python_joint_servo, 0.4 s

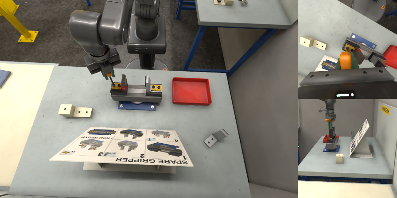R joints 10 27 82 0 71 142, 519 -146 223, 0 0 -100, -48 88 0, 17. Torso joints 486. Camera 830 9 719, -39 1 -92, -1 100 2
arm.servo_j([0.172, 0.473, 1.431, -0.002, 1.235, 2.472])
arm.gripper.move(0.017)
torso.move(0.486)

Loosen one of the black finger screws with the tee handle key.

arm.servo_j([0.171, 0.473, 1.434, -0.002, 1.231, 2.036])
arm.gripper.move(0.000)
